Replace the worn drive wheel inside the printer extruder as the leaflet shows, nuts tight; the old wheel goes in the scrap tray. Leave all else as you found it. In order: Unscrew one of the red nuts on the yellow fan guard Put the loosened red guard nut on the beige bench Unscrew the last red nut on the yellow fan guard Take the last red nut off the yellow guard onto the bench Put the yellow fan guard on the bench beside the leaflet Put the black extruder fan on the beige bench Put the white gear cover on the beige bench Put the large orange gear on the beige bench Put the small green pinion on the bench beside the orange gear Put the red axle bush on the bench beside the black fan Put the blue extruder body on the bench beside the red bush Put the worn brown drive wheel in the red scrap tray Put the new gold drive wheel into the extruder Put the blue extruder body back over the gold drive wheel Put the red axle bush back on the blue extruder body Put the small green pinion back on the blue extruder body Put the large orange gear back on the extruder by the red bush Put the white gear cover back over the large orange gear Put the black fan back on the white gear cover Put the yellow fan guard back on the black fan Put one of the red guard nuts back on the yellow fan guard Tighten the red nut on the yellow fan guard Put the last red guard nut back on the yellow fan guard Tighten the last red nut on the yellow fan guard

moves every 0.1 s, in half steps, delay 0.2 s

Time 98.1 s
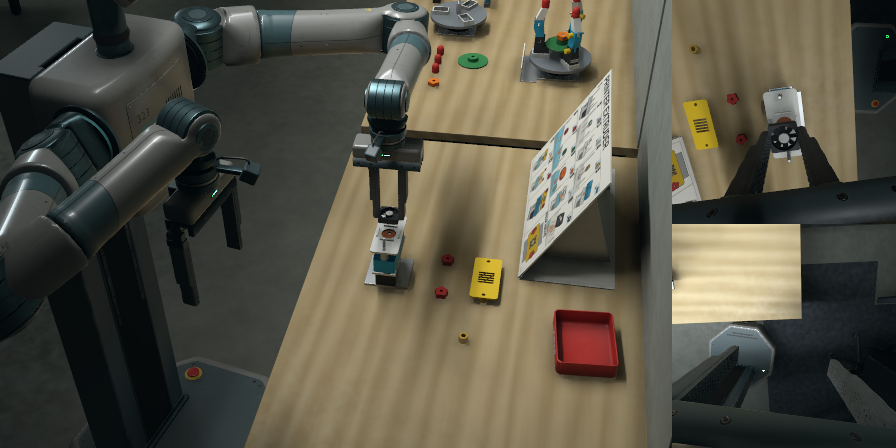C539 R439739527500600500461500408128e381696469 L511788623500600500402500521039e522730704

L582504595e465492609
L585516598e461498608
L576538586e462510590
L563558571e469518571
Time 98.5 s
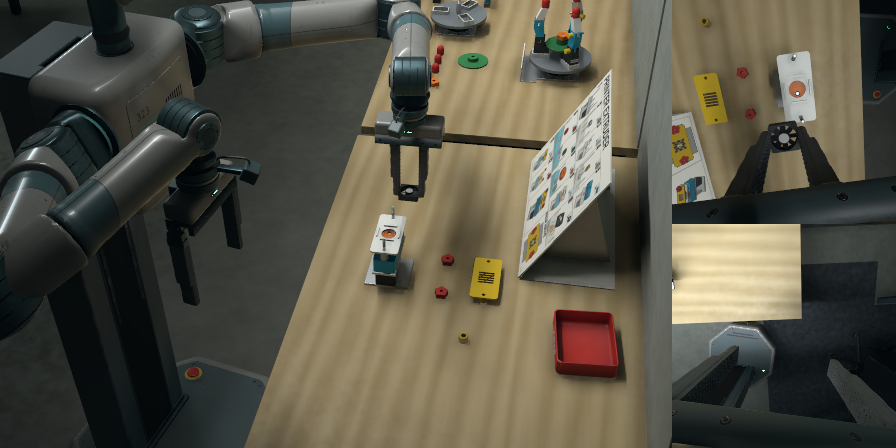C539 R440739527500600500461500408128e381696469 L523785637500600500402500521039e519727717

L543576546
L529590529
L516598514
L507602506
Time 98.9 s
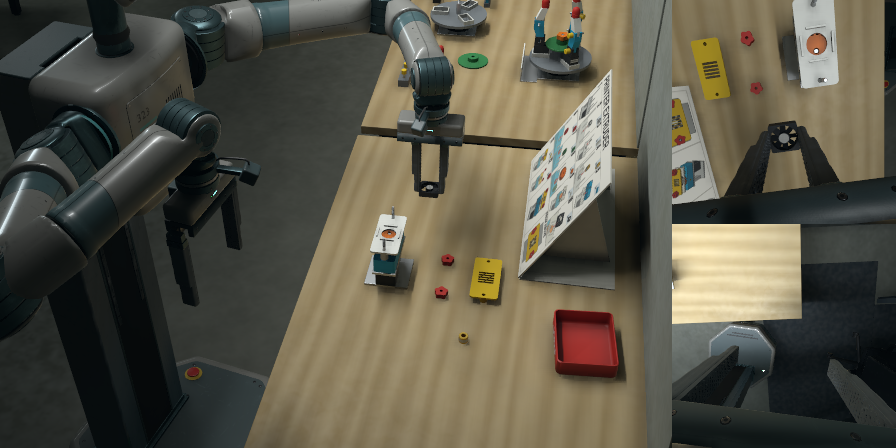C539 R439739527500600500461500408128e381696469 L533795649500600500402499521039e514729728

L502604500
L501600496
L501592496
L501578496
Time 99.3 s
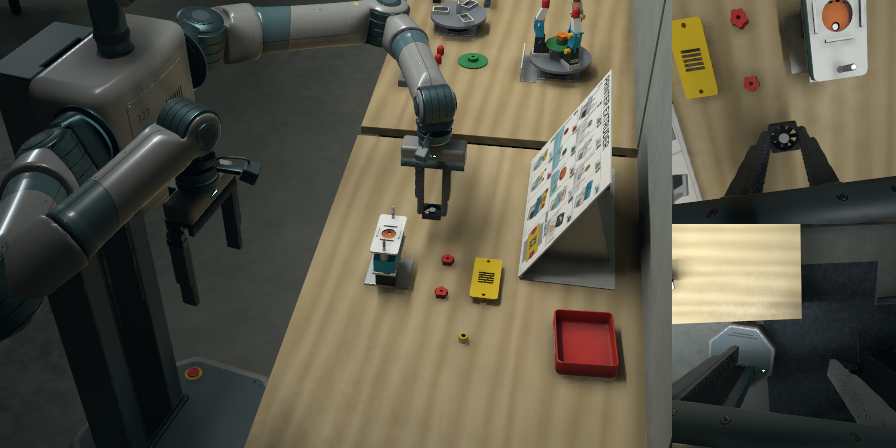C539 R440739527500600500461500408128e381696469 L534812650500600501402500521039e512737729

L500558498
L500540498
L500522498
hold
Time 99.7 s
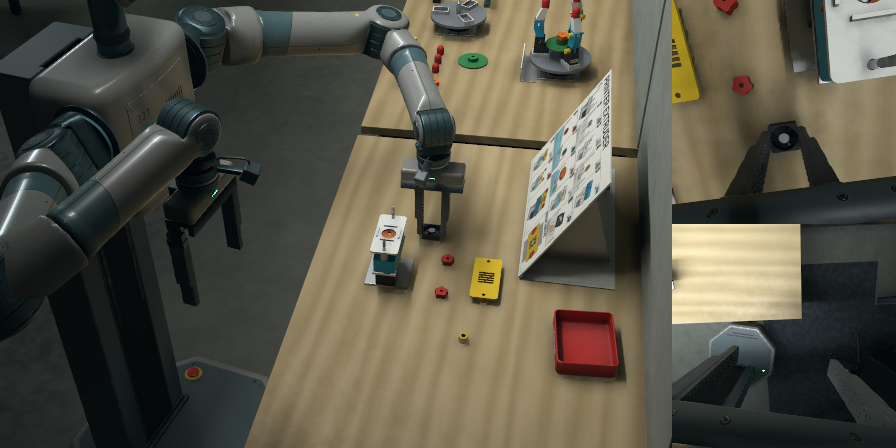C539 R440739527500600500461500408128e381696469 L534824650500600500402500521039e511744728

hold
hold
L500504498500500500517
hold
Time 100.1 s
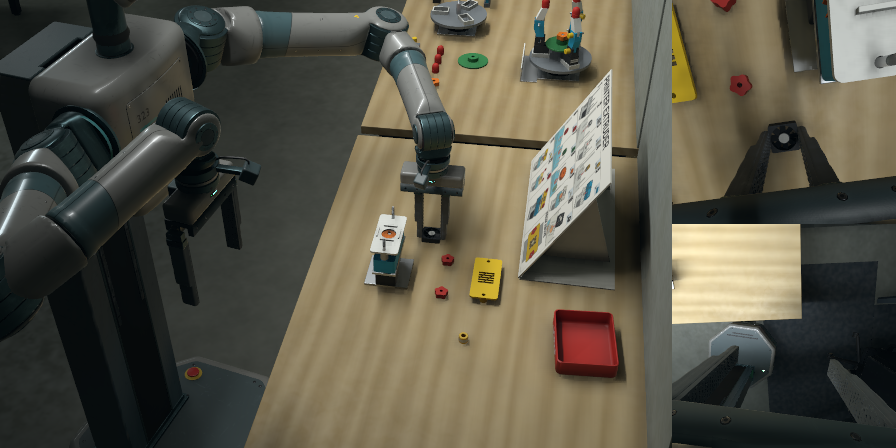C539 R439739527500600500461500408128e381696469 L534825650500600500402500521039e511745728

hold
L501502496
L501500496
L501490496
L500476498
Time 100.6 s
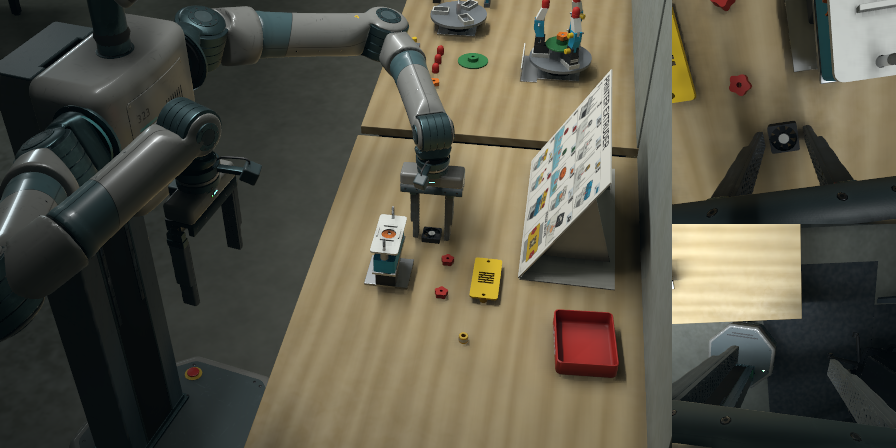C539 R440739527500600500461500408128e381696469 L534826650500600500402500521056e511745728

L502448498e499468514
L502422498e501456516
L502398498e503444515
L499386496
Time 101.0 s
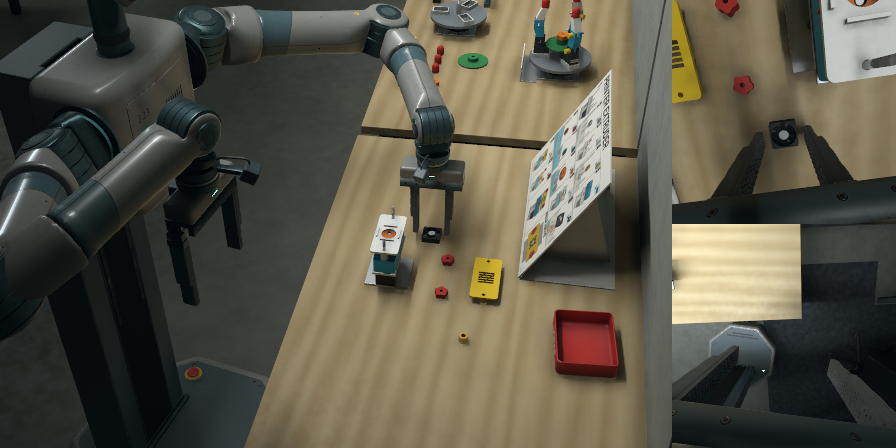C539 R440739527500600500461500408128e381696469 L534820650500600500402500521056e511743729

L492380488
L483382476502502502516
L465398454
L447422433
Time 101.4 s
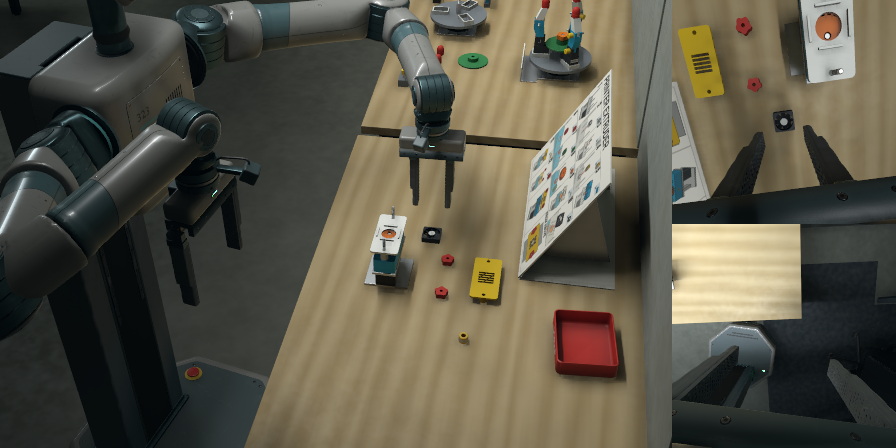C539 R439739527500600500461500408128e381696469 L533801649501600500402501521056e513734730

L432452414
L424476406
L421494401
L422506406e523504421
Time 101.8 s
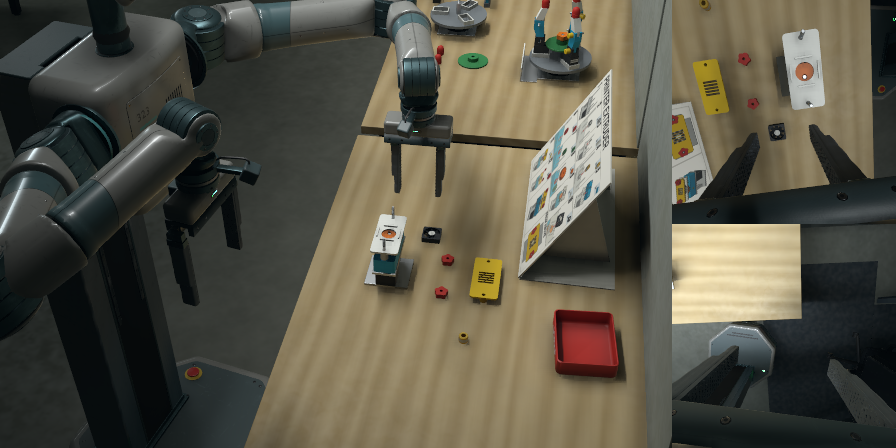C539 R439739527500600500461500408128e381696469 L524788638500600500402500521072e517728722

L439530424
L460552449
L479558473
L492548488
